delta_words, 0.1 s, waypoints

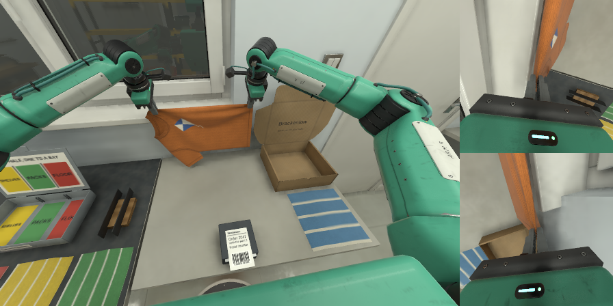R 84 292 609, -5 92 38, -13 -39 91, 5. L -296 292 554, -5 92 38, 13 38 -91, 5. Base. Camera 645, 0 69 73, 100 0 0

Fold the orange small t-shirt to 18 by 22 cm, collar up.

R left 2 up 11 away 10 tipaway 1 open 2 L left 3 up 11 away 10 tipaway 1 open 2 B501500500
